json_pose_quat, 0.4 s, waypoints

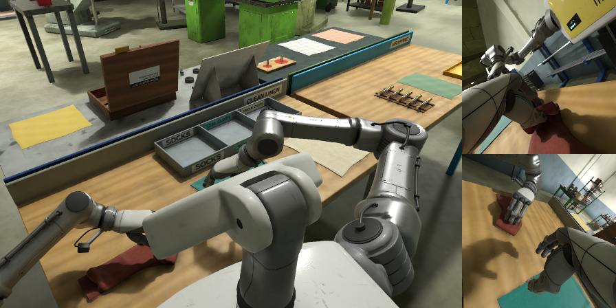R 512 -151 113, 0 0 -100, 61 79 0, 59, tips 12 13 134, 25 88 136, 7 88 135, -12 89 131. L 481 48 45, -20 -47 -86, 34 79 -51, 4, tips 16 -37 136, 26 -56 136, 6 -58 136, -11 -52 131. Base. Camera -125 123 755, 74 -34 -58, -43 -90 -1
{"right": {"position": [0.512, -0.151, 0.113], "rotation": [0.001, -0.324, -0.946, 0.000], "gripper": 0.059, "thumb": [0.012, 0.013, 0.134], "index": [0.025, 0.088, 0.136], "middle": [0.007, 0.088, 0.135], "ring": [-0.012, 0.089, 0.131]}, "left": {"position": [0.481, 0.048, 0.045], "rotation": [0.053, -0.195, -0.945, 0.258], "gripper": 0.004, "thumb": [0.016, -0.037, 0.136], "index": [0.026, -0.056, 0.136], "middle": [0.006, -0.058, 0.136], "ring": [-0.011, -0.052, 0.131]}, "base": [0.000, 0.000, 0.000]}

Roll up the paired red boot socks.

{"right": {"position": [0.512, -0.150, 0.113], "middle": [0.006, 0.089, 0.135], "ring": [-0.011, 0.089, 0.131]}, "left": {"position": [0.483, 0.057, 0.055], "rotation": [0.049, -0.150, -0.936, 0.315], "gripper": 0.000, "thumb": [0.018, -0.055, 0.131], "index": [0.024, -0.047, 0.133], "middle": [0.006, -0.052, 0.134], "ring": [-0.011, -0.052, 0.132]}}
